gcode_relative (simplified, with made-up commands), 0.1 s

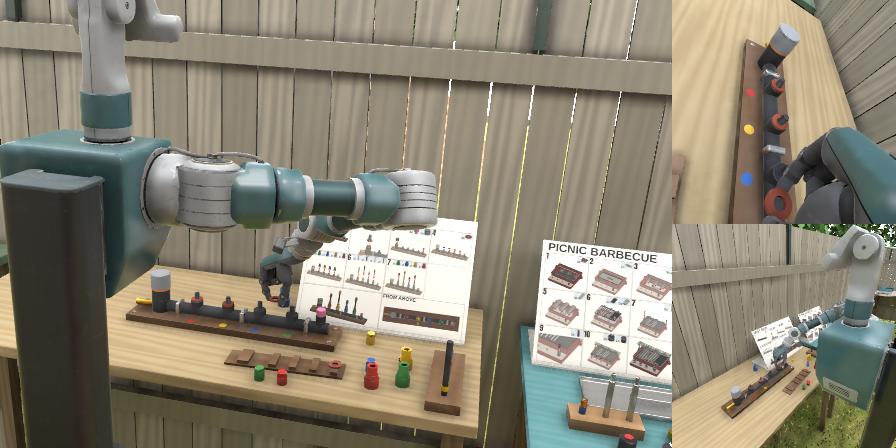R 485 -146 112, -1 0 -100, 43 90 0, 12, tips 15 29 124, 16 67 125, 6 45 62, -10 43 56, -22 42 51. Base. Camera -869 -568 745, 93 20 -30, 22 -97 5

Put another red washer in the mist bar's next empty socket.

G91 G1 X8.0 Y10.2 Z0.9 A0.0 B0.4 C-0.5 S0.0
M100 (thumb) 1.2 1.2 0.2
